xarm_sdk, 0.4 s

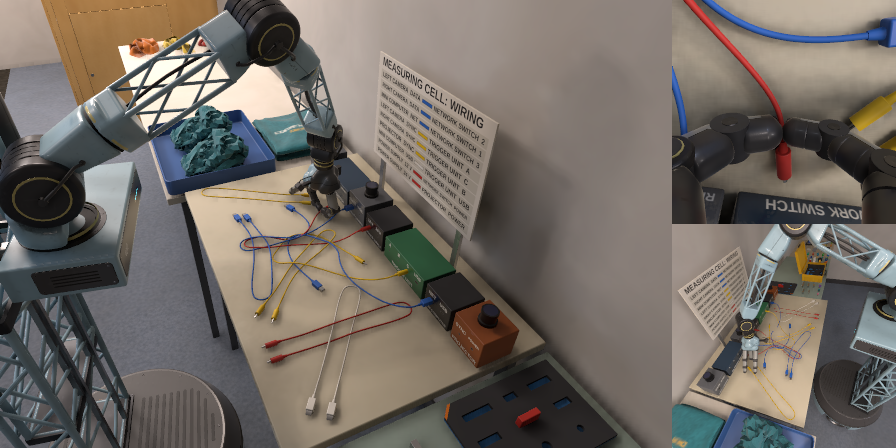R 659 352 6, -3 6 -100, -41 91 7, 0, tips 0 -13 159, 30 125 157, 0 9 162, -30 124 157. Base. Camera 413 -843 909, 19 76 -62, 97 -23 1
arm.set_servo_cartesian([658.5, 351.6, 5.6, 176.0, 0.0, -155.6])
arm.set_gripper_position(0)
arm.move_thumb(0.0, -13.4, 158.8)
arm.move_index(30.3, 124.9, 156.7)
arm.move_middle(0.0, 8.5, 161.6)
arm.move_ring(-30.3, 124.4, 156.9)
base.move(0.0, 0.0, 0.0)

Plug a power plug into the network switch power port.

arm.set_servo_cartesian([658.1, 352.2, 29.0, 175.7, 0.0, -155.5])
arm.move_thumb(0.0, -4.2, 153.4)
arm.move_index(30.3, 117.9, 162.7)
arm.move_middle(0.0, -5.5, 153.0)
arm.move_ring(-30.3, 117.4, 162.9)
